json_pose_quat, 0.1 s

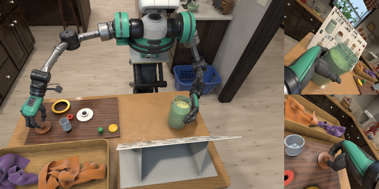R 552 -628 64, 8 -4 -100, 88 -46 9, 21, tips 16 30 123, 23 66 125, 6 66 124, -10 40 65, -21 39 58. L 584 50 89, 29 -94 -20, -96 -29 -1, 96, tips 15 11 123, 21 -103 125, 4 -99 126, -13 -99 122, -28 -94 107. Base. Camera 1069 -250 760, -67 14 -73, 15 99 5
{"right": {"position": [0.552, -0.628, 0.064], "rotation": [0.036, 0.855, 0.517, 0.025], "gripper": 0.021, "thumb": [0.016, 0.030, 0.123], "index": [0.023, 0.066, 0.125], "middle": [0.006, 0.066, 0.124], "ring": [-0.010, 0.040, 0.065], "little": [-0.021, 0.039, 0.058]}, "left": {"position": [0.584, 0.050, 0.089], "rotation": [0.373, 0.621, -0.465, 0.509], "gripper": 0.096, "thumb": [0.015, 0.011, 0.123], "index": [0.021, -0.103, 0.125], "middle": [0.004, -0.099, 0.126], "ring": [-0.013, -0.099, 0.122], "little": [-0.028, -0.094, 0.107]}, "base": [0.000, 0.000, 0.000]}

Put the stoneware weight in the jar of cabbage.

{"right": {"position": [0.552, -0.629, 0.046], "rotation": [0.036, 0.855, 0.517, 0.026], "gripper": 0.029, "thumb": [0.015, 0.025, 0.124], "index": [0.024, 0.069, 0.125], "middle": [0.006, 0.069, 0.125], "ring": [-0.010, 0.040, 0.066], "little": [-0.022, 0.039, 0.060]}, "left": {"position": [0.584, 0.049, 0.089], "rotation": [0.374, 0.622, -0.464, 0.508], "gripper": 0.082, "thumb": [0.015, -0.006, 0.128], "index": [0.021, -0.095, 0.128], "middle": [0.004, -0.090, 0.126], "ring": [-0.013, -0.096, 0.123], "little": [-0.028, -0.094, 0.108]}}
